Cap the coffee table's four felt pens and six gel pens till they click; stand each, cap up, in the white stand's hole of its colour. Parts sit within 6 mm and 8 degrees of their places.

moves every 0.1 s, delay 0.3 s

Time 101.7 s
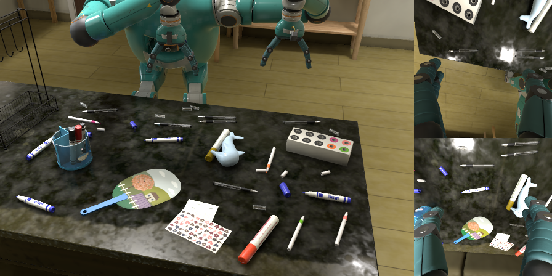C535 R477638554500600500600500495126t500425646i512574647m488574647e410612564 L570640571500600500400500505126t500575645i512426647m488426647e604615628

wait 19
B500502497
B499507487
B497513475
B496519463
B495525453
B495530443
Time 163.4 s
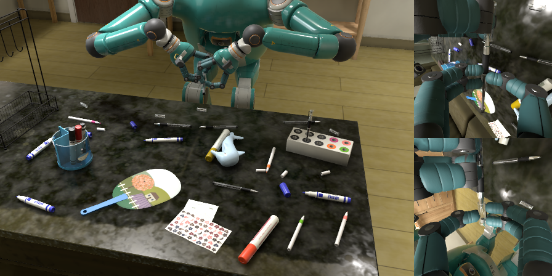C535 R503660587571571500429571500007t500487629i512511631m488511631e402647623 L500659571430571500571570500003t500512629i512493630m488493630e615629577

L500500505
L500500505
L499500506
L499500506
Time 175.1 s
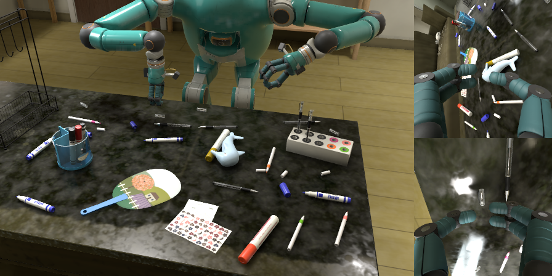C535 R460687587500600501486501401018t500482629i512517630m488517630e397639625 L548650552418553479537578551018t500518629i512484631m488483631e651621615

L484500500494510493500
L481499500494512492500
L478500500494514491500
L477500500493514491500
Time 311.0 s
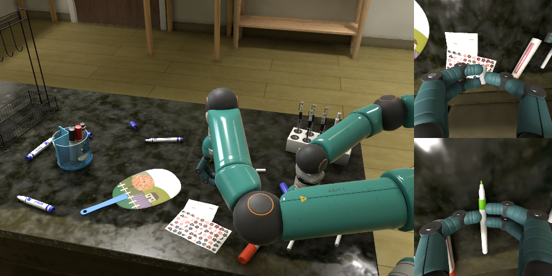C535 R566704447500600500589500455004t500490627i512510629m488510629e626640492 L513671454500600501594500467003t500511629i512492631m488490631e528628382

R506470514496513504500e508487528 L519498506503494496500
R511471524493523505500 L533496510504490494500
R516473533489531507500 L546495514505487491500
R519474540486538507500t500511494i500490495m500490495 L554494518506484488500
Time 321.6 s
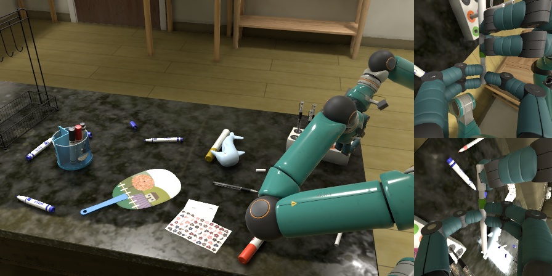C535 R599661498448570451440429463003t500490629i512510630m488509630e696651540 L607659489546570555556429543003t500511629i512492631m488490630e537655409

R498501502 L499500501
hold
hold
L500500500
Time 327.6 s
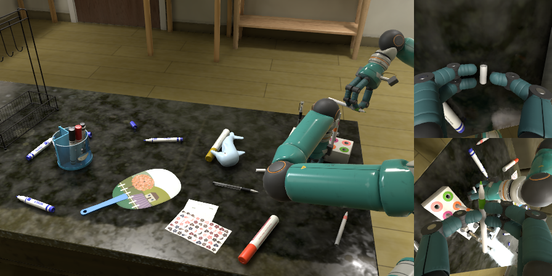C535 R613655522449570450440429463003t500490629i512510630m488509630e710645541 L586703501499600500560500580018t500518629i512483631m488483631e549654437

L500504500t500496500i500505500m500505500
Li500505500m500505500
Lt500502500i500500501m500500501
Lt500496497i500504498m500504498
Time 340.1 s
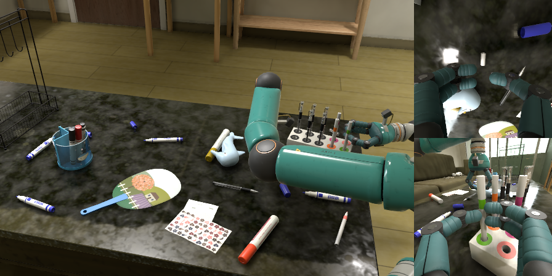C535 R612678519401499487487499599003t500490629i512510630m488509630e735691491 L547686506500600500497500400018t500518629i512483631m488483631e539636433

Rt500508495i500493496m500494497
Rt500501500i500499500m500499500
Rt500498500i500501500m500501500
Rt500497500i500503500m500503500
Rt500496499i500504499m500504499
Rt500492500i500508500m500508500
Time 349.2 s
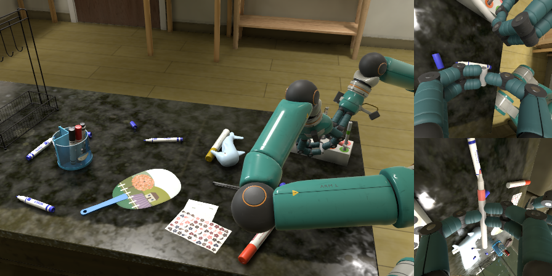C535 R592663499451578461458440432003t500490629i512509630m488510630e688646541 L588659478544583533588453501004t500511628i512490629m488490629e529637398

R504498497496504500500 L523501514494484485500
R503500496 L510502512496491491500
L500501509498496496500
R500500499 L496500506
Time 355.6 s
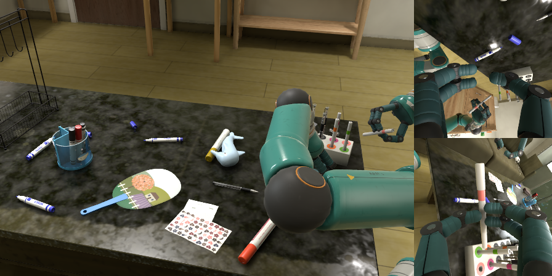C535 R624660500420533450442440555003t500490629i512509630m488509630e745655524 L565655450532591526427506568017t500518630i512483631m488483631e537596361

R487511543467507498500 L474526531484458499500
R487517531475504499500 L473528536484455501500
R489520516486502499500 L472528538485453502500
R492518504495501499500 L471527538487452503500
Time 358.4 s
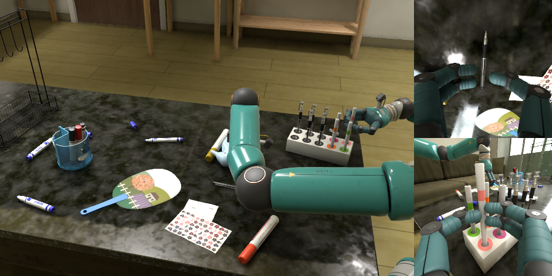C535 R617675527411500454454500589003t500490629i512509630m488509630e733675516 L529687486500600501471501404017t500518630i512483631m488483631e531637411

R500505500
R500506500
R500506499
R500506499
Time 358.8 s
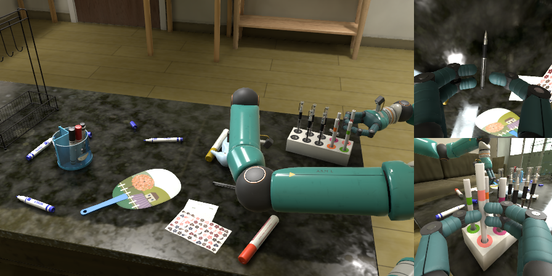C535 R616677527411500454454500589003t500490629i512509630m488509630e732676516 L529687486500600501471501404017t500518630i512483631m488483631e531637411

R500506500
R500506500
R500505500
R500504500
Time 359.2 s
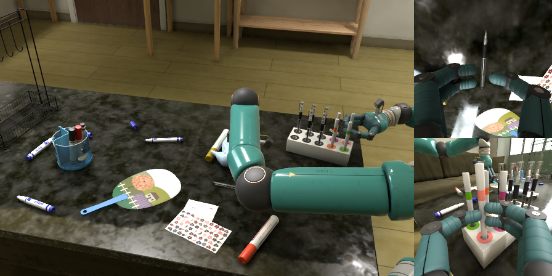C535 R616680527411500454454500589003t500490629i512509630m488510630e732677515 L529687486500600501471501404017t500518630i512483631m488483631e531637411

hold
R499501500
hold
hold
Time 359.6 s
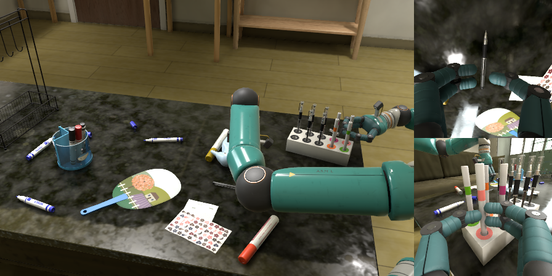C535 R616681527411500454454500589003t500490629i512509630m488510630e731678514 L529687486500600501471501404017t500518630i512483631m488483631e531637411

R500500500t500511493i500489494m500489494
Rt500507496i500493496m500493496
Rt500503499i500497499m500497499
Rt500499500i500501500m500501500
Rt500498500i500502500m500502500
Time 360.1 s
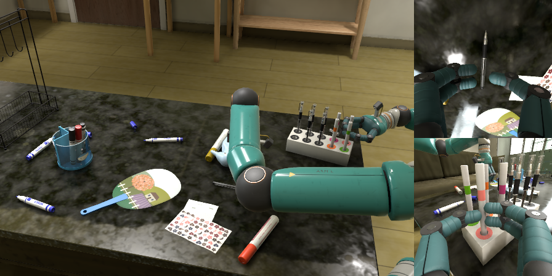C535 R616682527411500454454500589003t500489629i512509630m488509630e731678514 L529687486500600501471501404017t500518630i512483631m488483631e531637411

Rt500497500i500504500m500503500
Rt500496500i500504500m500504500
R500500500t500492500i500507500m500508500
Rt500494500i500506500
hold
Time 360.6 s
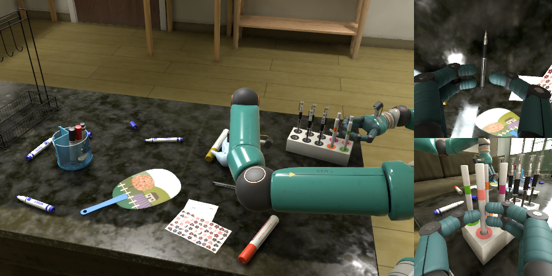C535 R616682527411500454454500589008t500487629i512512630m488512630e731678514 L529687486500600501471501404017t500518630i512483631m488483631e531637411

hold
R501500500
R504499502
R508498505500500499500t500501500
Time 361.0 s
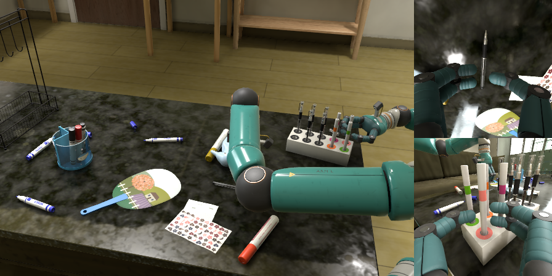C535 R616681527411500454454500589021t500480629i512518630m488519630e731678514 L529687486500600501471501404017t500518630i512483631m488483631e531637411

R512498509498500494500t500503500i500498500m500499500
R513498513497501488500t500502500m500498500e515475516
R509498517495502480500i500499500m500499500
R503500518494503473500t500503498i500498499m500498499
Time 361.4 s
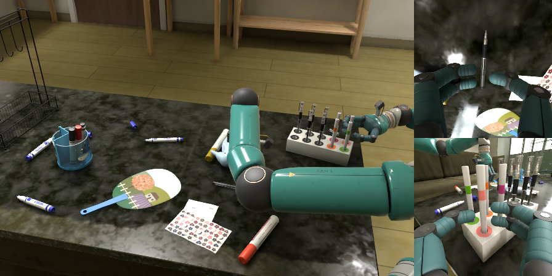C535 R619681529411502454454501589022t500480629i512519630m488519630e734676515 L529687486500600501471501404017t500518630i512483631m488483631e531637411

R498501518493505468500t500499500i500499500m500500501
R497501518493508465500t500501499i500498499m500498499
R496501518493511464500t500499502i500500501m500499501
R496502519494514464500t500499501
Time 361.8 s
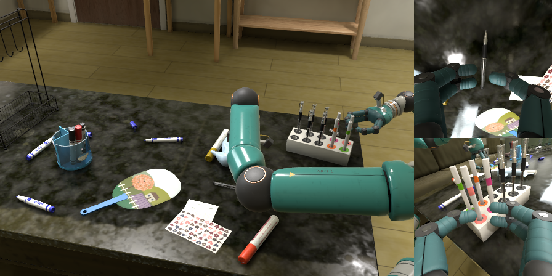C535 R622682536414527456461523589017t500483628i512517630m488518630e737657528 L529687486500600501471501404017t500518630i512483631m488483631e531637411

R495503519496516465500t500499501m500500501
R495502519498518466500
R494502519500521467500
R494502520501523467500
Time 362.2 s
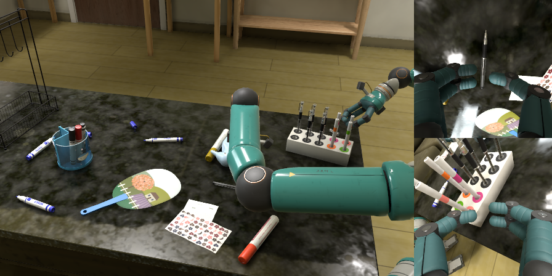C535 R620683544432564465495544590017t500482630i512516631m488517631e728638539 L529687486500600501471501404017t500518630i512483631m488483631e531637411

R494502519503523469500
R494502518505523471500
R494503516507522474500
R494503514507521477500
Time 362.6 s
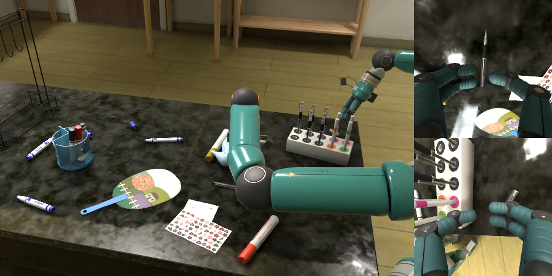C535 R619685553462590481542535584018t500482630i512517631m488517631e711632545 L529687486500600501471501404017t500518630i512483631m488483631e531637411

R496503510506516483500
R498502506505509489500
R500501503502504495500
hold
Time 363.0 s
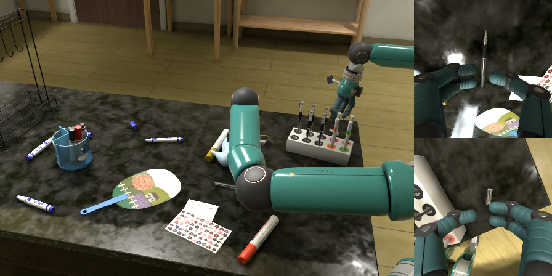C535 R617686560493600497574507567018t500482630i512517631m488517631e693629545 L529687486500600501471501404017t500518630i512483631m488483631e531637411

hold
hold
R500505499
R501510499
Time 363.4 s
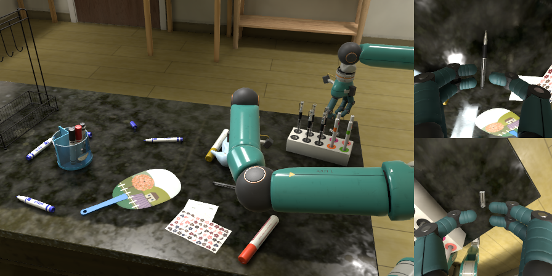C535 R617687561500600500578500562018t500482630i512517631m488517631e690629545 L529687486500600501471501404017t500518630i512483631m488483631e531637411

R501518498501499500500 L500504500
R501523498 L500509499
R501527498 L500517499
R501526498e500508499 L500522500499501500500
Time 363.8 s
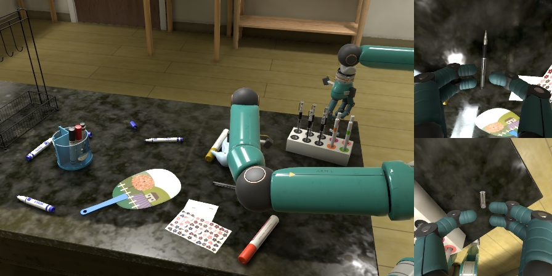C535 R618689561500600500578500563018t500482630i512517631m488517631e691631545 L529687486500600501471501404017t500518630i512483631m488483631e531637411

R500522499 L501525500
R500515500 L501524499
R500509500 L501520499
R500506500t500505500i500495500m500496500 L500515499
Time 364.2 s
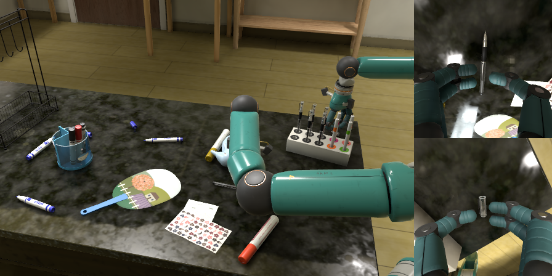C535 R618701560500600500578500563018t500482630i512517631m488517631e691635544 L529695486500600500470500405017t500518630i512483631m488483631e532641411

R500504501m500495500 L499510500
Rt500505500i500495500m500495500 L499506500t500496500i500504500m500504500
Rt500499500i500499500m500500501 L500503500t500495500i500505500m500505500
Rt500500499i500499499m500499499 L500502500i500505500m500505500
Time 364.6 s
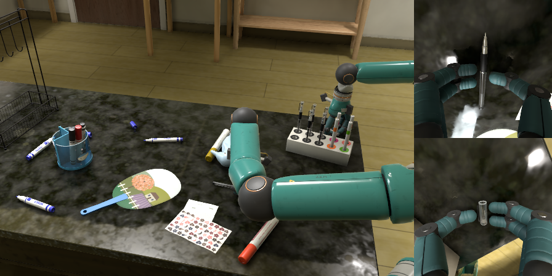C535 R618704560500600501578500563014t500484629i512515631m488515630e690636544 L529703485500600500470500405017t500518630i512483631m488483631e533644411

Rt500502498i500497498m500498498 Lt500496500i500505500m500505500
Rt500503498m500498499 Li500505500m500505500
R500504499 Lt500502500i500501500m500502500
Rt500503499m500498500 Lt500496496i500504497m500504497
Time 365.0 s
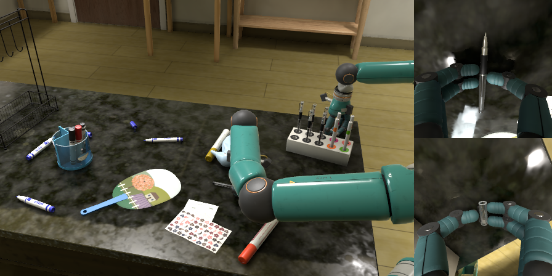C535 R618704561500600501578500563012t500485629i512513630m488514630e690636544 L529704485500600500470500405009t500513629i512488631m488488631e533644411

Lt500489492i500508494m500508494
Lt500484489i500512492m500512492
L500501500t500486491i500511494m500511494
Li500512494m500512494
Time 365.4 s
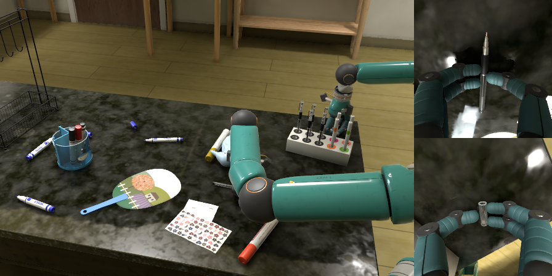C535 R618704561500600501578500563011t500485628i512513629m488513629e690637544 L529704485500600500470500405006t500513629i512490630m488490630e533644411

hold
L500502500
Lt500486492
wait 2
R500501500 L500500500
R500497500 L500496500
R500488500 L501488500
R500477499 L502479501500500499500
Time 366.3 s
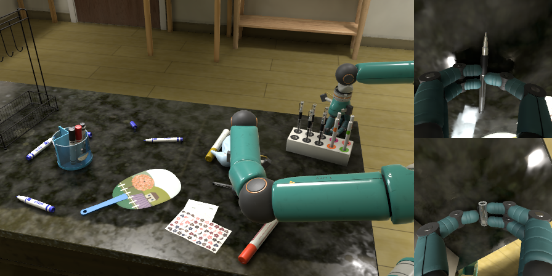C535 R618704561500600501578500563010t500486628i512513630m488513629e690636544 L529704485500600500470500405003t500511628i512491629m488491629e533644411

R500465496498500502500 L509472503502502498500
R501456491496499504500i500497499m500497498 L518469506505504496500
R500448484494499506500 L531467511508507492500
R499444479492499508500e513478504 L540468515511510489500e498494499
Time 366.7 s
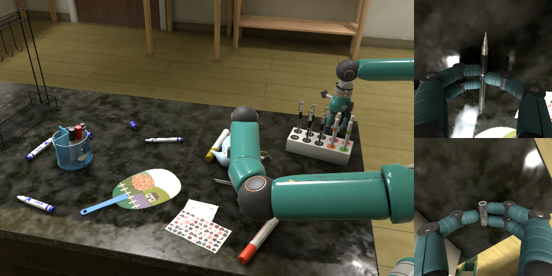C535 R618697560500600500578500563010t500486628i512513630m488513630e692633545 L530698486501600500470500405003t500511629i512491630m488491630e532641411

R498442475491499509500e513477503 L545471518514512488500
R498442473491499509500 L545473517515511489500
R497447469490498510500 L547474517515511489500
R497454464490498510500 L549473517516512488500
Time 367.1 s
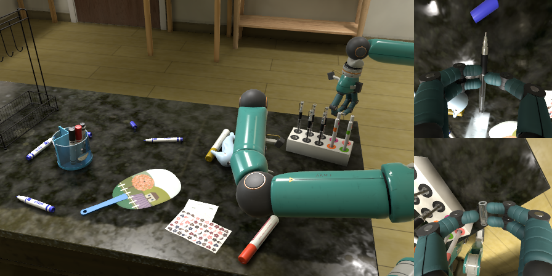C535 R617674553489599491576514563010t500486628i512512630m488513630e698624546 L544684491513598513460517410003t500511629i512491630m488491630e531639410

R497469455490499510500 L551473519518512489500
R495482445489499511500 L552474520518511490500
R496494440489498511500 L551475518518510491500
R496500440490498510500e509508499 L547478515516509492500
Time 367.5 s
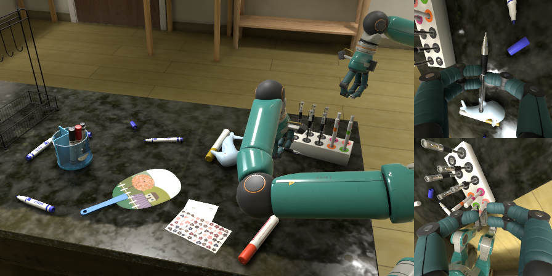C535 R616653538475594478571533562010t500486628i512512630m488513630e702620547 L565672499533589531450544425003t500511629i512491630m488491630e532642411

R495507439490499510500 L538484508512507494500
R495512440491499510500 L527490501508504496500
R494518443491499510500 L517496497
R493521451491499510500 L510498495
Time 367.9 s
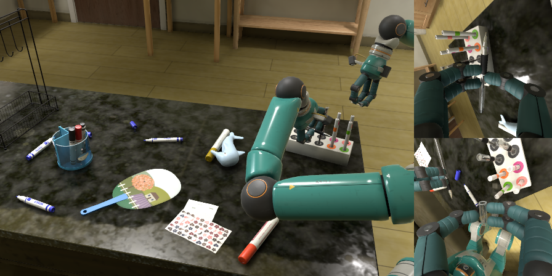C535 R613650512462585464563552557010t500486628i512512630m488513630e706624546 L587661506548575546448566447003t500511629i512491630m488491630e535648415

R492520467493499508500
R492514481496499505500 L500500499501500499500
R493507494498500502500
R494503501
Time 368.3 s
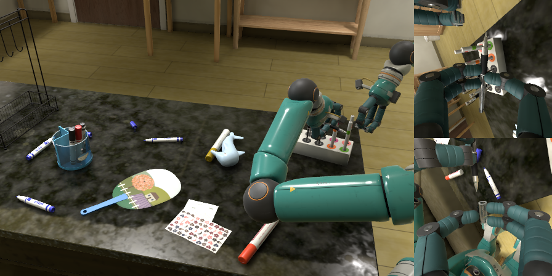C535 R610657489451574454554567551010t500486628i512512630m488513630e705633545 L594659505551571548448570451003t500511629i512491630m488491630e536649415

R497501503
hold
R500500501
hold
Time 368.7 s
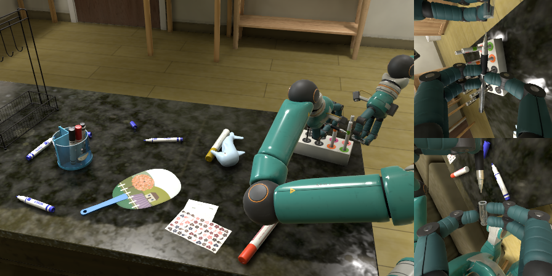C535 R607660487449571452552570549010t500486628i512512630m488513630e704636545 L594659505552570549449571452003t500511629i512491630m488491630e536649414

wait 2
L501501499
L503502497
L504502496
L504501496
L504500496
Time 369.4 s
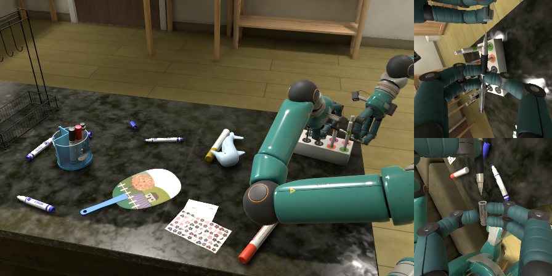C535 R607660487449571452552570549010t500486628i512512630m488513630e704636545 L594660504552570549449571452003t500511629i512491630m488491630e536650414

L504500496
L504500496
L504500496
L504500496
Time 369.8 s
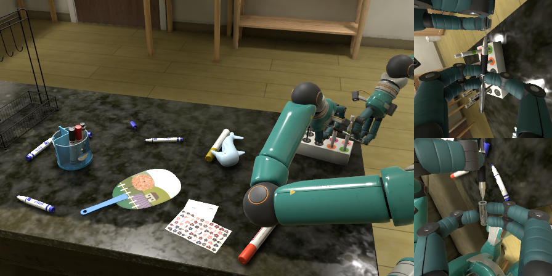C535 R607660487449571452552570549010t500486628i512512630m488513630e704636545 L596660503552570549449571452003t500511629i512491630m488491630e535650413

L504500496
L503500495
L503500495
L504500496
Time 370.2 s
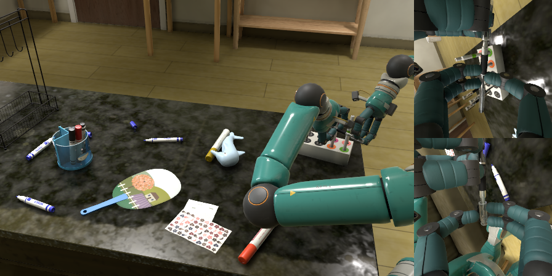C535 R607660487449571452552570549010t500486628i512512630m488513630e704636545 L598660501552570549449571452003t500511629i512491630m488491630e535650412

L504500496
L504501496
L504501496
L504500496
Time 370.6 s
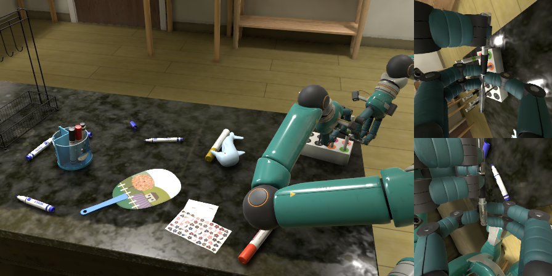C535 R607660487449571452552570549010t500486628i512512630m488513630e704636545 L599660499552570549449571452003t500511629i512491630m488491630e535650411

L504500495
L504500496
L501500500
Ri500496498m500498500 L499500503
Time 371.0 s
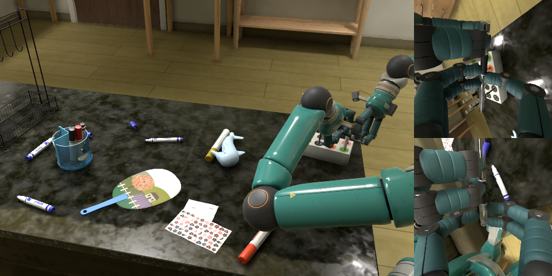C535 R607660487449571452552570549010t500486628i512512630m488513629e704636545 L600660497552570549449571452003t500511629i512491630m488491630e535651411

Rt500502501i500497499m500499501 L498500504
Rt500502500 L497500504
Rm500499500 L497500503
hold
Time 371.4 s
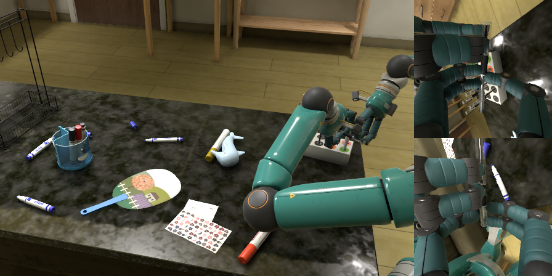C535 R607660487449571452552570549009t500486628i512512630m488512629e704636545 L601660497552570549449571452003t500511629i512491630m488491630e535651411

hold
hold
hold
Rt500501500i500499500
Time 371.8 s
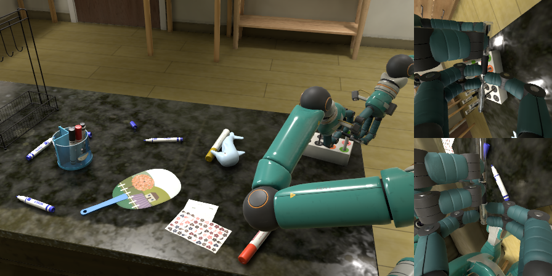C535 R607660487449571452552570549009t500486629i512512630m488512630e704636545 L600660498552570548449571452003t500511629i512491630m488491630e535651411

Rt500499500i500501500m500501500
Rt500497500i500503500m500503500
Rt500496500i500504500m500504500
Rt500495500i500505500m500505500
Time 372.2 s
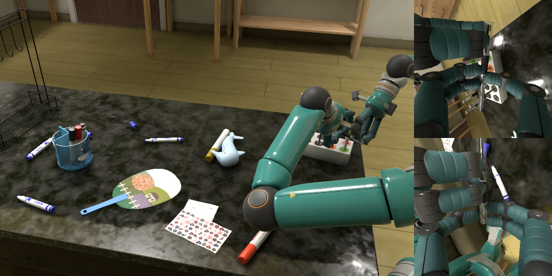C535 R607660487449571452552570549009t500486629i512512630m488512630e704636545 L600660498552570549449571452003t500511629i512491630m488491630e535651411

Ri500504500m500505500
Ri500503500
hold
hold
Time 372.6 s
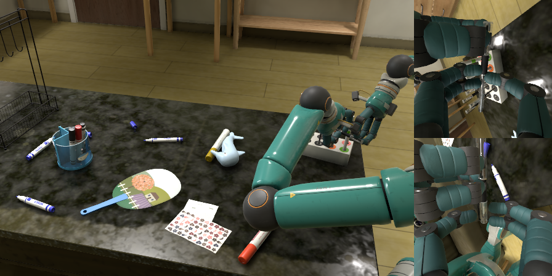C535 R607660487449571452552570549019t500481629i512517630m488517630e704636545 L600660498552570549449571452003t500511629i512491630m488491630e535651411

hold
R502497502 L499500500
R505494504 L497500499499499499500
R507491506 L488499495498496495500
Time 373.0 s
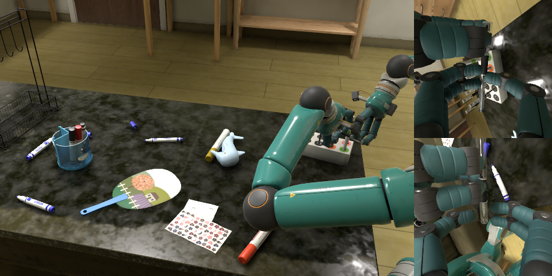C535 R607660487449571452552570549021t500481629i512519630m488519630e704636545 L600660498552570549449571452003t500511629i512491630m488491630e535651411

R508490507 L478498489497493489500
R507491506 L464498481495488481500
R505493504 L454499476493484475500
R502496502 L451499480491483470500
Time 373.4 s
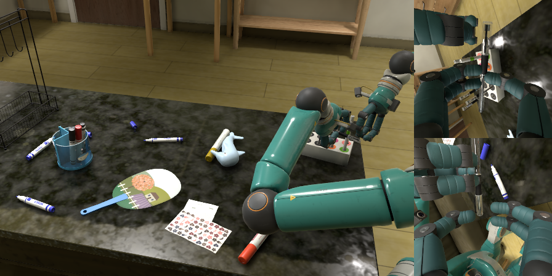C535 R610657489449571452552570549021t500481629i512519630m488519630e707633545 L595660496555567550458573447003t500511629i512491630m488491630e534651405

L456499490489484468500
R500500501 L470499514487486466500
L487500538486488464500e497497522
L498501554486490466500e490479537
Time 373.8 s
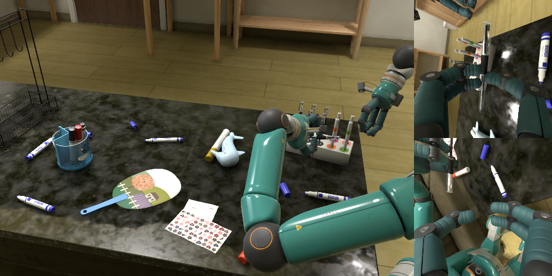C535 R611655491449571452552570549021t500481629i512519630m488519630e709632545 L575659489566549557504573432003t500511629i512491630m488491630e534654385

L501501559486490468500e493478545
L504502563485492468500e501488556
L506504563485495468500e509495561
L508508556488497472500e516501557
